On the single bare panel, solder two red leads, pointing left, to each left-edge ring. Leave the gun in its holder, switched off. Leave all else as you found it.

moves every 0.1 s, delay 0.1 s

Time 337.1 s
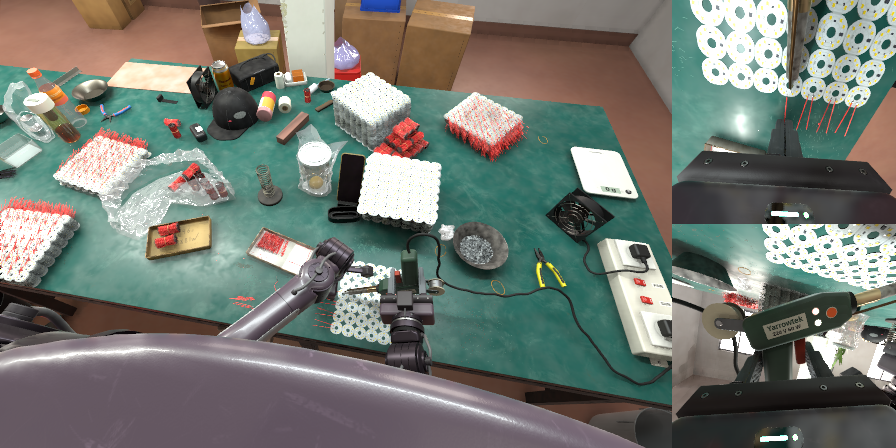C558 R543670323516522596405530509054e587618222 L493701321484599501489500401000e442624254 E512558

R495500498 L501503495
R497501499 L500502498
R499502499 L500501499
R500502499
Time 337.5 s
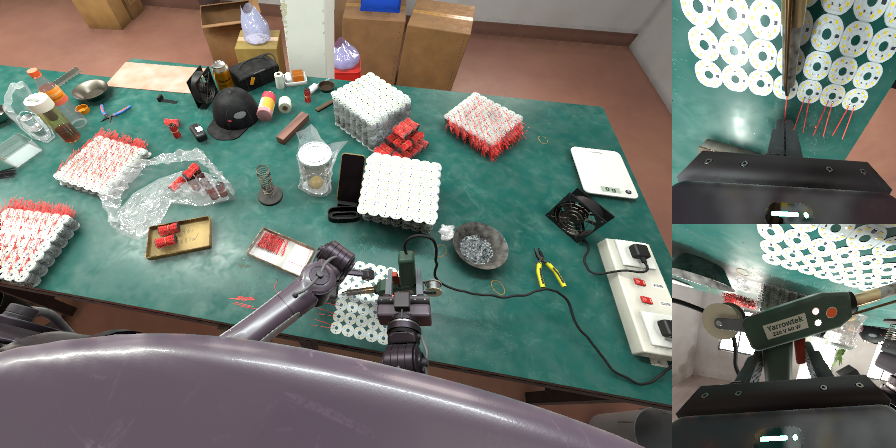C558 R542670323516522596405530509054e585619222 L493703319484599501489500401000e443624254 E512558

hold
hold
hold
hold
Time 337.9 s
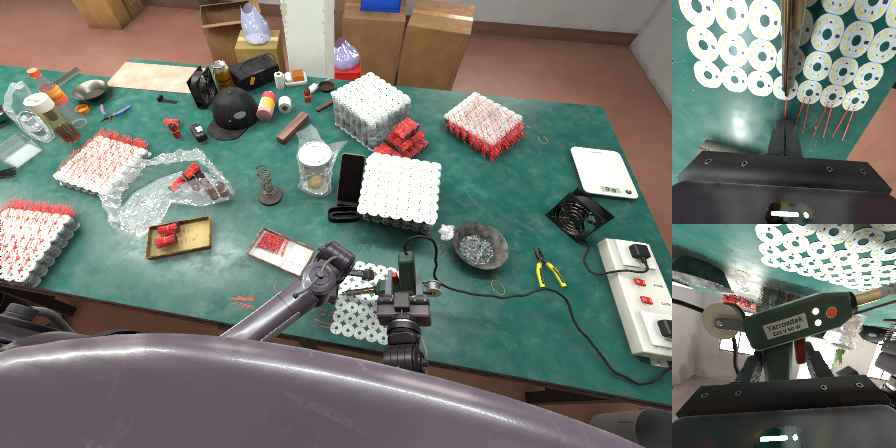C558 R542671323515522596405529509054e585619222 L493703319484599501489500401000e443624254 E512558

hold
hold
hold
hold
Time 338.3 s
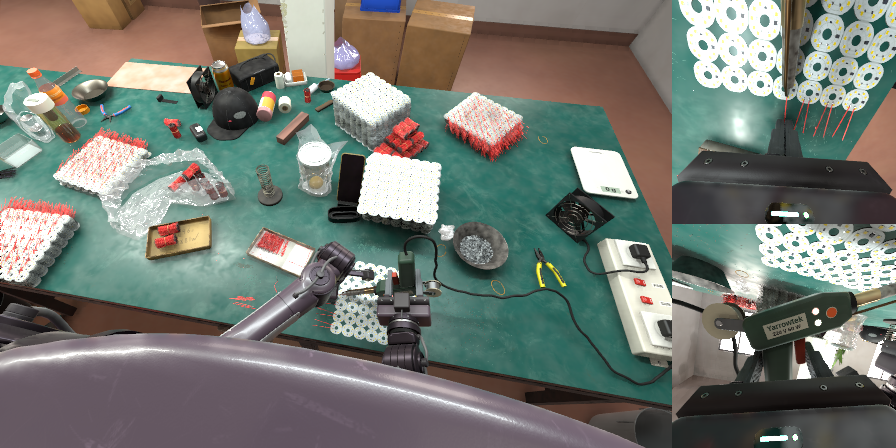C558 R542671323516522596405529509054e585619222 L493703319483599501489500401000e443624254 E512558

hold
hold
hold
hold
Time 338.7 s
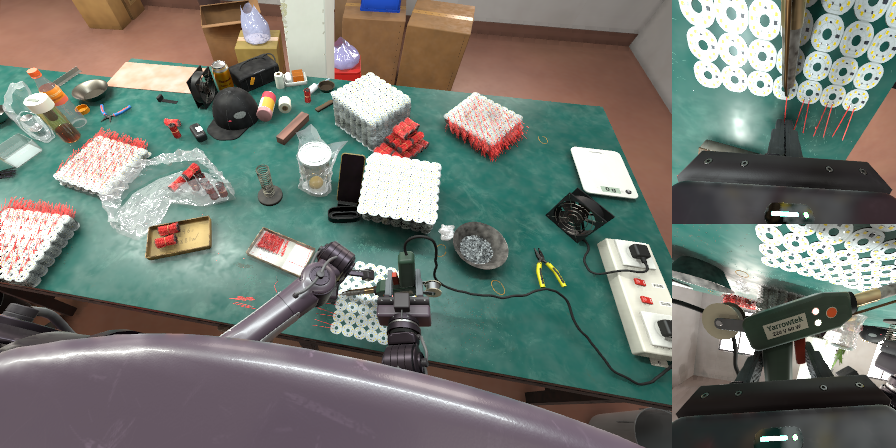C558 R542671323516522596405529509054e585619222 L493703319483599501489500401000e443624254 E512558

R500496499
R502492498
R505490498
R507491498
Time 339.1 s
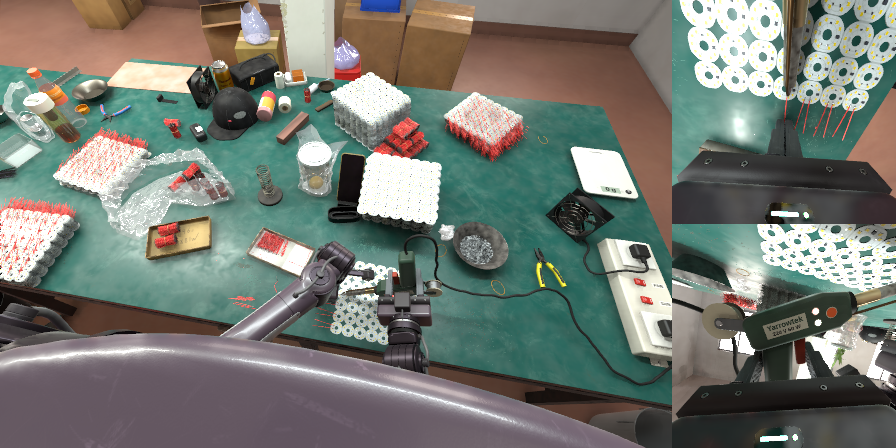C558 R542670322516522596405530508054e586619222 L493703319484599501489500401000e443624254 E512558

R505494498
hold
hold
hold
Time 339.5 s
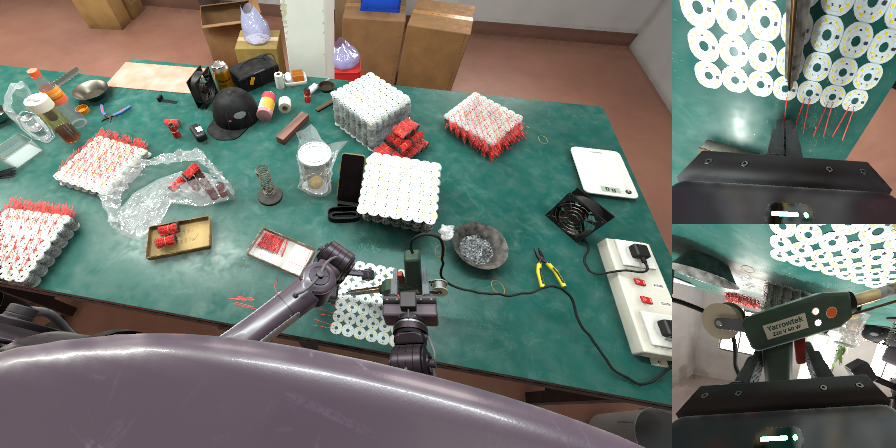C558 R544668322516522596405530509054e589617221 L493703319484599501489500401000e442624254 E512558

hold
hold
L500498499
L499497499
